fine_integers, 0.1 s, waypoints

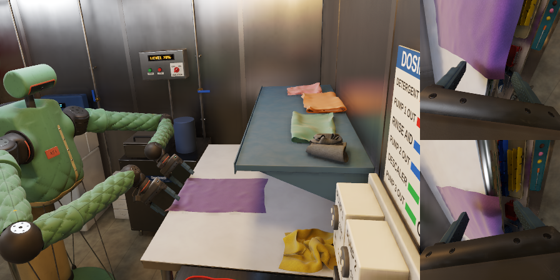R 717 -65 905, 71 12 -69, -68 -12 -72, 90. L 699 182 906, 74 -1 -67, -67 1 -74, 90. Base. Camera 1286 -1214 1646, -29 89 -34, 96 28 -8
71741,-6460,90459,-18702,15715,-6756,9016,69936,18238,90556,-17177,17339,-7738,9041,0,0,0

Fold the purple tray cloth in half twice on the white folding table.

73248,-6606,90410,-18615,15636,-6838,8416,71417,18307,90634,-17060,17217,-7880,8441,-71,-2,0
